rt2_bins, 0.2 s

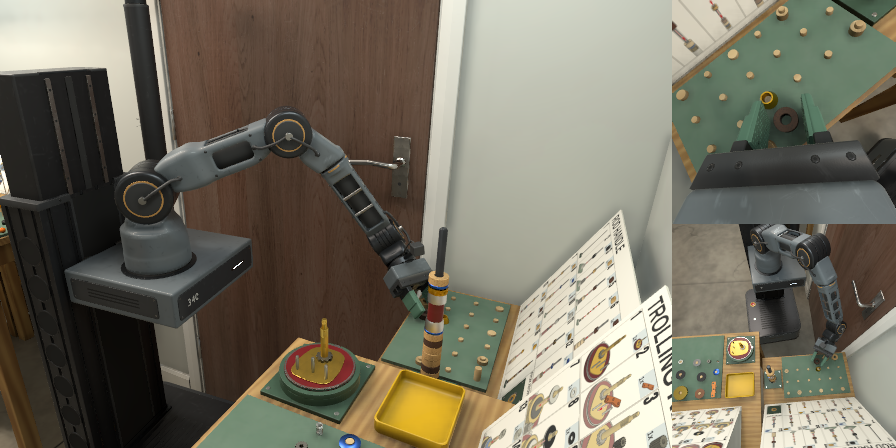R 629 160 26, 65 -51 -56, -62 -79 0, 41. Base. Camera 761 -742 567, -33 87 -37, 93 36 1

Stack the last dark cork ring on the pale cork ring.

0 128 128 128 128 128 128 252 128 128 128
